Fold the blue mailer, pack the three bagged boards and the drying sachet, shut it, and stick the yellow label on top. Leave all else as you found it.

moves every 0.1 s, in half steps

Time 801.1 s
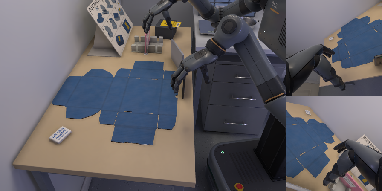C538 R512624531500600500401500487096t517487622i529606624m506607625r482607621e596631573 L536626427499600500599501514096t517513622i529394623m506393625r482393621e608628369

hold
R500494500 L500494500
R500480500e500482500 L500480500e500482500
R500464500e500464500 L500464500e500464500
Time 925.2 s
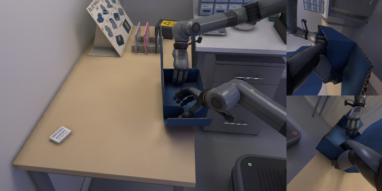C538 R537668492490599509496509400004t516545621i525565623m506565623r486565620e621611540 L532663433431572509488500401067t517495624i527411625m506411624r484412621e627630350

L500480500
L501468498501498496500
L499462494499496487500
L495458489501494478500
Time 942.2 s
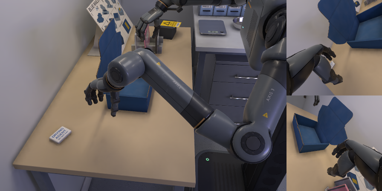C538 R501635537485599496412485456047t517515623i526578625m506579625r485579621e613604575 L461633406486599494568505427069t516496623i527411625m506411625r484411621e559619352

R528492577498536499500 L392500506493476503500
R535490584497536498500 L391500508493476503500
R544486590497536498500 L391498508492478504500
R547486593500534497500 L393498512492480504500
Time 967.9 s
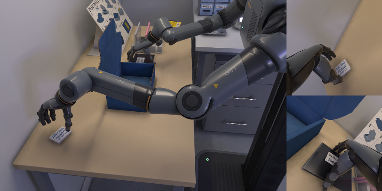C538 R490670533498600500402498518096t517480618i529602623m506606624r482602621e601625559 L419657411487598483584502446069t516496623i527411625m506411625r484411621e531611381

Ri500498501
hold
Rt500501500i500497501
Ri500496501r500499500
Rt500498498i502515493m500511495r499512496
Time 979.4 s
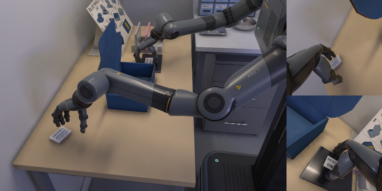C538 R499668531510599493402511516073t517502624i528592625m506591625r483592621e604622557 L433657409487598483584502446069t516496623i527411625m506411625r484411621e544612379

B493500500
B495500500
B497500500
B498500500
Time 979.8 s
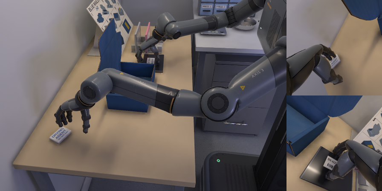C538 R501668531510599493402511516073t517502624i528592625m506591625r483592621e607623556 L435657409487598483584502446069t516496623i527411625m506411625r484411621e546612379

hold
B499500500
B498500500
B496500500
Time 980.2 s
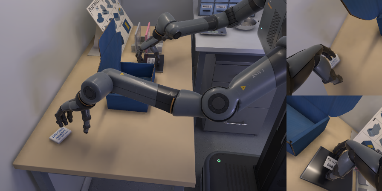C538 R501668530510599493402511516073t517502624i528592625m506591625r483592621e607622556 L436657408487598483584502446069t516496623i527411625m506411625r484411621e547612379

Rm500499500 B494500500
B493500500
B492500500
B492500500
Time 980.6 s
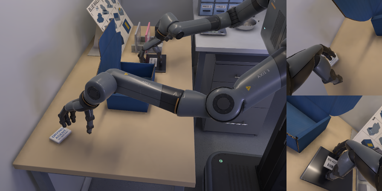C538 R505668530510599493402511516073t517502624i528592625m506591624r483592621e610622556 L439657408487598483584502446069t516496623i527411625m506411625r484411621e550612378

B491500500
Rm500499501 B490500500
B489500500
B490500500
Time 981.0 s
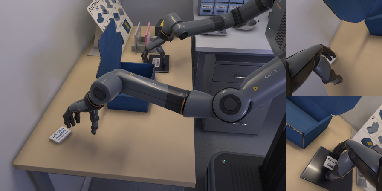C538 R509668529510599493402511516073t517502624i528592625m506592625r483592621e614622555 L443657407487598483584502446069t516496623i527411625m506411625r484411621e554612378

B490500500
B491500500
Rm500498500 B492500500
B493500500
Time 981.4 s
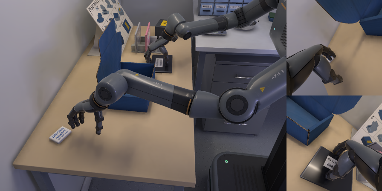C538 R512668529510599493402511516073t517502624i528592625m506592625r483592621e618622554 L446657407487598483584502446069t516496623i527411625m506411625r484411621e558612377

B493500500
B495500500
B497500500
hold
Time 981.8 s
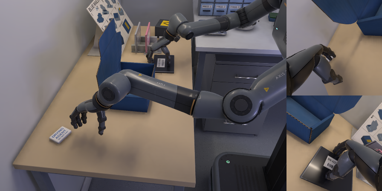C538 R515668528510599493402511516073t517502624i528592625m506592625r483592621e620623554 L449657406487598483584502446069t516496623i527411625m506411625r484411621e560612377

B499500500
B498500500
B497500500
B495500500
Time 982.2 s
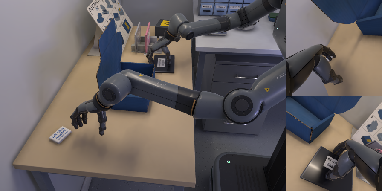C538 R515668528510599493402511516073t517502624i528592625m506592624r483592621e621622554 L450657406487598483584502446069t516496623i527411625m506411625r484411621e561612377

B493500500
B492500500
B492500500
B491500500
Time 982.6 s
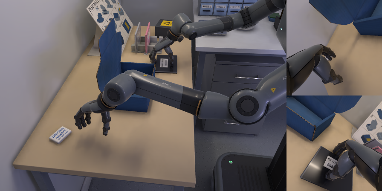C538 R519668528510599493402511516073t517502624i528592625m506592624r483592621e624622553 L453657406487598483584502446069t516496623i527411625m506411625r484411621e564612376

B490500500
B490500500
B490500500
B490500500
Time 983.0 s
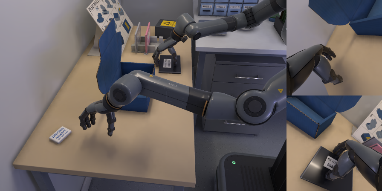C538 R523668527510599493402511516073t517502624i528592625m506592624r483592621e629622553 L457657405487598483584502446069t516496623i527411625m506411625r484411621e568612375

Rm500498501 B491500500
B491500500
B492500500
B494500500
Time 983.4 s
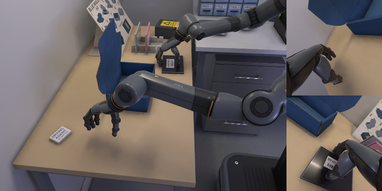C538 R527668526510599493402511516073t517502624i528592625m506591625r483592621e633622552 L461657404487598483584502446069t516496623i527411625m506411625r484411621e572612375

B495500500
B496500500
hold
Rm500498500 B499500500
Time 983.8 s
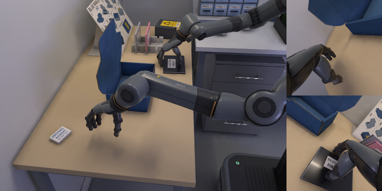C538 R528668526510599493402511516073t517502624i528592625m506591625r483592621e634622552 L462657404487598483584502446069t516496623i527411625m506411625r484411621e574612374

B498500500
B497500500
hold
hold
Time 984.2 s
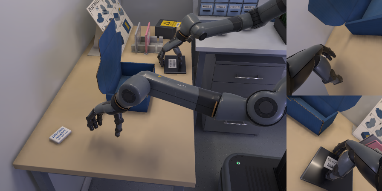C538 R529668526510599493402511516073t517502624i528592625m506591625r483592621e635623552 L463657404487598483584502446069t516496623i527411625m506411625r484411621e575612374

Rm500499500
hold
hold
hold
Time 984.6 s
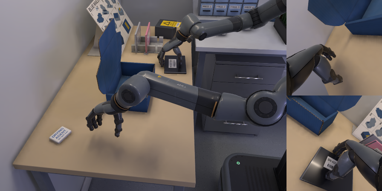C538 R529668526510599493402511516072t517502624i528592625m506590624r483592621e635623552 L463657404487598483584502446069t516496623i527411625m506411625r484411621e575612374

R503500500500500500500
R508502499m500501500
R516502499
R524502497
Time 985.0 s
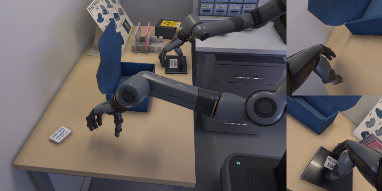C538 R531668526510599493402511516073t517502624i528592625m506592624r483592621e637623552 L463657404487598483584502446069t516496623i527411625m506411625r484411621e575612374

R531502495
R531502495
R531502495m500499501
R531500495
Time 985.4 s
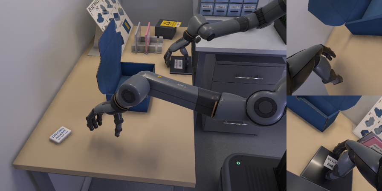C538 R537668525509599493402510516073t517502624i528592625m506592624r483592621e642623553 L463657404487598483584502446069t516496623i527411625m506411625r484411621e575611374

R531502495
R531502495
R530502497m500498500
R524502497
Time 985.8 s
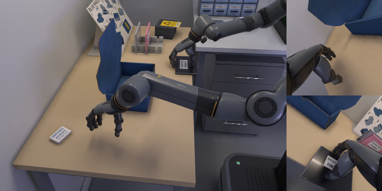C538 R544668523509599493402510516073t517502624i528592625m506592625r483592621e648623554 L463657404487598483584502446069t516496623i527411625m506411625r484411621e575612374

R514502498
R507502497
hold
hold
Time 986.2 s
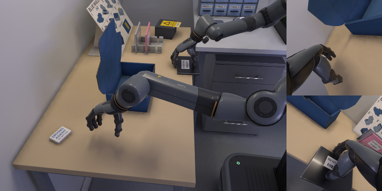C538 R545668523510599493402511516073t517502624i528592625m506591625r483592621e650623555 L463657404487598483584502446069t516496623i527411625m506411625r484411621e575612374

R500490500t500502500i500499500m500498500r500498500
R499478502t500507500i499494500m500493500r501492500
R499466502500500503500t500512500i499489500m500488500r501487500
R502462501501498508500t500512500i499489500m500488500r501488500
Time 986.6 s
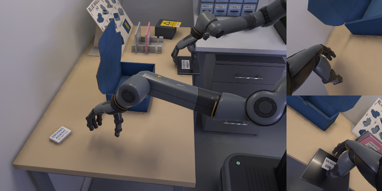C538 R545664523509599493402510516060t517508624i527586625m506584625r484584621e650622555 L463657404487598483584502446069t516496623i527411625m506411625r484411621e575612374

R510470503503496520500t500511500i499489500m500489500r501489500
R519482501505496528500t500508500i500495500m500495500r500495500
R526488501506494533500t500502500i499494500m500496500r500496500
R526490501507494535500t500502500
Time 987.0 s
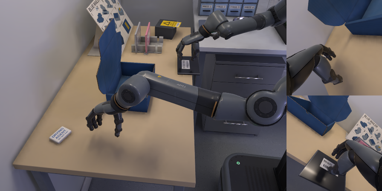C538 R549659524488599497401488512039t517519624i526575625m506574625r485574621e661621556 L463657404487598483584502446069t516496623i527411625m506411625r484411621e575611374

R526492501509494536500t500503499i500496499m500497499
R526492501508494537500t500501500i500499500m500500499
R528494503506494536500
R528494503506492536500i500501500m500501500
